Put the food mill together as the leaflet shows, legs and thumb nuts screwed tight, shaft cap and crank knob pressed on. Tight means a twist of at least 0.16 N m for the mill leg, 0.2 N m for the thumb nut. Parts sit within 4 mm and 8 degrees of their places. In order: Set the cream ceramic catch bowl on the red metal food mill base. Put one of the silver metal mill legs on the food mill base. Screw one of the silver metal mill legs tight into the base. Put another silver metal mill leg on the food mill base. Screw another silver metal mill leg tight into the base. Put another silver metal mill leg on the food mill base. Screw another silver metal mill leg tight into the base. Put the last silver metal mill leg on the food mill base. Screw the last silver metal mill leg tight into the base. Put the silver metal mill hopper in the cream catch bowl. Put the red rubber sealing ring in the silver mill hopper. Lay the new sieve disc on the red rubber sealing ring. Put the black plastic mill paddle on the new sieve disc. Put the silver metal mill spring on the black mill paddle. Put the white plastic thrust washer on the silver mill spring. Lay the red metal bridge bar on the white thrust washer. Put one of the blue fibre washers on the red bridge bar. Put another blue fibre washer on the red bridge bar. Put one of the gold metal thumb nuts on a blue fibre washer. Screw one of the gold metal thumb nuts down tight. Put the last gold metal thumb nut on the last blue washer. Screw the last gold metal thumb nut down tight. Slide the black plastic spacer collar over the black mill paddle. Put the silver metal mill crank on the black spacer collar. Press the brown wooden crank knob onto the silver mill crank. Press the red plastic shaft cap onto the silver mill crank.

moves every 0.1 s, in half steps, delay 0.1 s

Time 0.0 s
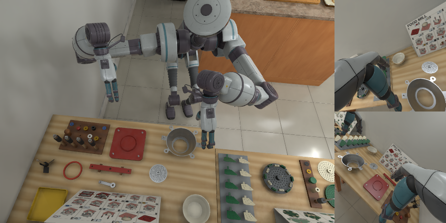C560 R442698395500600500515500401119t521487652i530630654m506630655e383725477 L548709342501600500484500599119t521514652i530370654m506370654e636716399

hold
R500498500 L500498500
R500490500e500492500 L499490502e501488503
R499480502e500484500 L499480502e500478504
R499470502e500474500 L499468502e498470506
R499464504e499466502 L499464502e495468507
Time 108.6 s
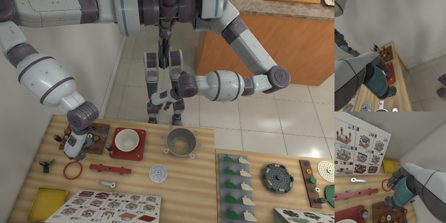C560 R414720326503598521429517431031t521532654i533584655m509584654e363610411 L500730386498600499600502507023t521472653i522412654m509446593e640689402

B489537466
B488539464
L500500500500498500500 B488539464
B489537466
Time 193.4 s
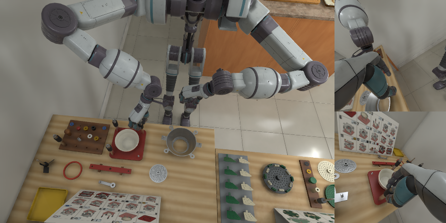C560 R472746368501600499423500436016t520539653i534577654m509575653e404625412 L537723391499600501599501487023t521472653i522412654m509446593e675679402

R500500500500500500500t505514496i499494498
Ri499493498m500496499
Ri499492498
hold
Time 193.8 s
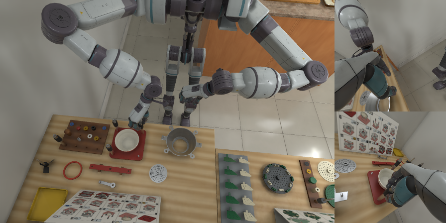C560 R472746368501600499423500436016t521540653i534578655m509575653e404625412 L537723391499600501599501487023t521472653i522412654m509446593e675679402

R500500500
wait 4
R501500496500502500500t502507498i499496499m500498499
R502500494502496501500t499500500i500499500m500499500
R500502494500456500500t500499500i500501500m500501500
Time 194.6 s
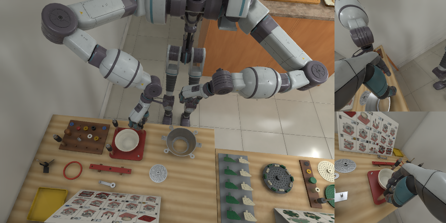C560 R472746368501600499423500436016t521539653i534578655m509575653e404625412 L537723391499600501599501487023t521472653i522412654m509446593e675679402

R500500496498408499500
R498500499499380497500t501500500i500502500m500502500
R497498503499376497500i500502500
R497498503497382497500t500499499i500502500m500503500e451460586
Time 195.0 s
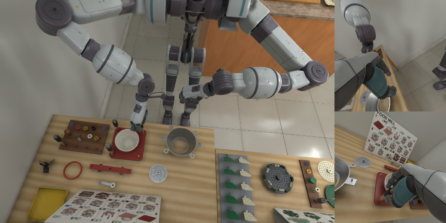C560 R472746367499600501473500404021t521536653i534579655m509577654e394619426 L537723391499600501599502487023t521472653i522412654m509446593e675679402

R497498501498388495500
R498498499500392496500m500501500
R496498499500394496500t500499500m500501500
R496498499500392496500
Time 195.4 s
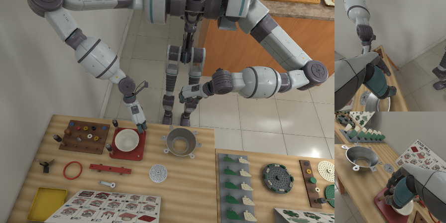C560 R471746368499600499549500413024t521536652i534581655m509579654e393608433 L537723391499600501599501487023t521472653i522412654m509446593e675679402

R496498499501386496500t500499501m500502501
R498500499501388498500t500500501i500498500m500500501e564466435
R499500497503424499500t500504501i500495500m500496501
R498502499504472500500t500505500m500495500
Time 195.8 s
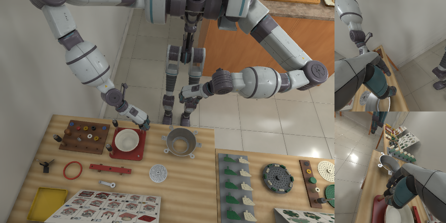C560 R471746368500600498595499469024t521535653i534580655m509580655e403602423 L537723391499600501599501487023t521472653i522412654m509446593e675679402

R500500500503538499500t500505499i500498499m500498499
R499500502502588501500t501508498i499497499m500498499
R498500506502612501500t501510497i499496498m500498498
R500500504499612502500t502511497i499495499m500497499e437552557
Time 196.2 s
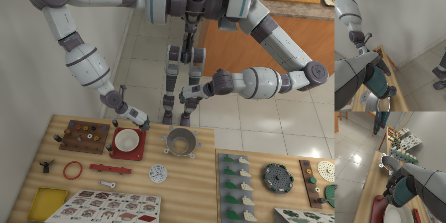C560 R471746367501600500581500441017t520539653i534578654m509576654e397604429 L537723391499600501599501487023t521472653i522412654m509446593e675679402

R503500503499608502500t503512497i499493498m500496498
R504500501499606502500t503511497
R504500501499608502500
R504500500499612502500t504512497e518556447
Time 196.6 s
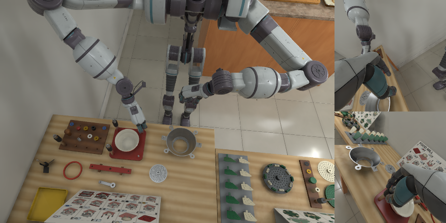C560 R471746368501600500520500402016t520540653i534577654m509575653e390617433 L537723391499600501599501487023t521472653i522412654m509446593e675679402

R505500498501616503500
R506500496500620504500
R506502496500620504500t503510497i499495498m500498499
R503500497500586504500t501504499i500498500m500499500
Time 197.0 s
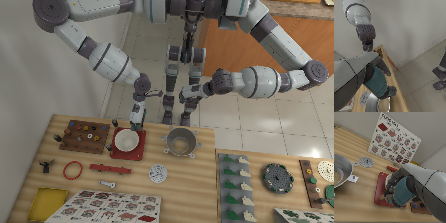C560 R471746368502600500443501418016t520539653i534577654m509575653e400625417 L537723391499600501599501487023t521472653i522412654m509446593e675678402

R503500497500536504500t501500500i500501500m500501500
R501500496501466503500t501499500i500501500
R499500497500412500500i500502500m500501500
R497498501498382499500t501500500i500502500m500501500
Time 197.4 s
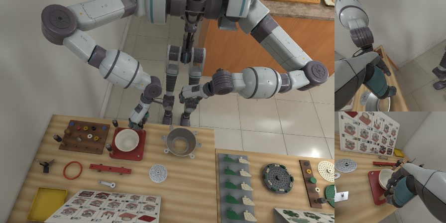C560 R472746367500600500435501424019t519537653i534578654m509577653e399624417 L537723390499600501599501487023t521472653i522412654m509446593e675678402

R496498505497376497500t501499500i500503500m500502500e432462602
R497498503497380497500i500501500m500503500
R497498501497388497500m500502500
R499498497500392496500t500499500i500501500
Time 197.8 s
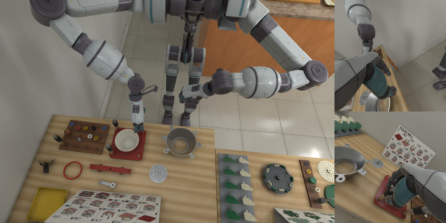C560 R471746368499600500512500401023t520536653i534580654m509579653e390616433 L537723391499600501599501487023t521472653i522412654m509446593e675679402

R499498497500394496500m500501501
R499498497500392496500t501499500
R498498499501390496500m500501501
R497498497503388499500t501501500e572456429
